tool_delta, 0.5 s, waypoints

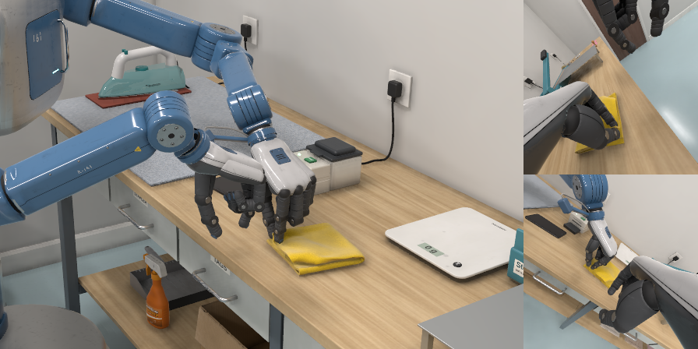R -46 723 1467, 5 100 4, 83 -6 55, 22, tips 21 36 177, 22 97 178, 9 62 106, -14 57 94, -31 56 85. L 50 826 1633, 3 100 -4, -60 5 80, 0, tips 21 -51 177, 24 -73 178, 9 -62 98, -14 -57 88, -30 -57 79. Camera 861, 1 39 92, 100 -2 0

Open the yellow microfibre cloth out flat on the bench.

R500500500500500500499t500500500i500500500m499500500r500500500l500500500 L500502499500500500501t503466486i505532485m500499492r500498494l499498494
